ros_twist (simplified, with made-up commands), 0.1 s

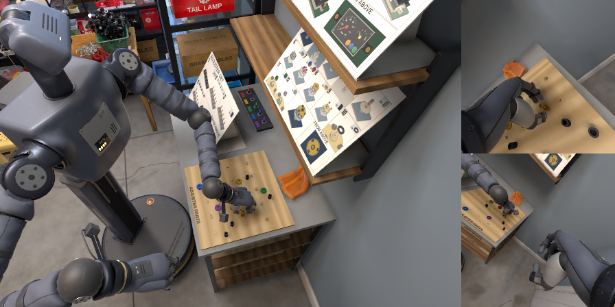R 441 -300 352, 0 0 -100, 76 64 0, 11, tips 17 28 107, 17 66 108, 6 43 74, -10 40 66, -21 39 60. L 554 52 56, 0 0 -100, -87 -49 0, 26, tips 15 -26 124, 24 -68 125, 7 -68 125, -10 -40 66, -21 -39 59. Base. Camera 662 -400 1082, -19 55 -81, 95 31 -1

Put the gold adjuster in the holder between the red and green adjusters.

right_twist: {linear: {x: 0.000, y: 0.000, z: 0.000}, angular: {x: 0.00, y: 0.00, z: 0.00}}
right_gripper: {position: 0.012}
right_thumb: {thumb_x: 0.000, thumb_y: 0.000, thumb_z: 0.000}
right_index: {index_x: 0.000, index_y: 0.000, index_z: 0.000}
right_middle: {middle_x: 0.000, middle_y: 0.000, middle_z: 0.000}
right_ring: {ring_x: 0.000, ring_y: 0.000, ring_z: 0.000}
right_little: {little_x: 0.000, little_y: 0.000, little_z: 0.000}
left_twist: {linear: {x: -0.002, y: 0.004, z: -0.074}, angular: {x: 0.00, y: 0.00, z: 0.00}}
left_gripper: {position: 0.027}
left_thumb: {thumb_x: 0.000, thumb_y: 0.000, thumb_z: 0.000}
left_index: {index_x: 0.000, index_y: 0.000, index_z: 0.000}
left_middle: {middle_x: 0.000, middle_y: 0.000, middle_z: 0.000}
left_ring: {ring_x: 0.000, ring_y: 0.000, ring_z: 0.000}
left_little: {little_x: 0.000, little_y: 0.000, little_z: 0.000}
cmd_vel: {linear: {x: 0.000, y: 0.000}, angular: {z: 0.00}}
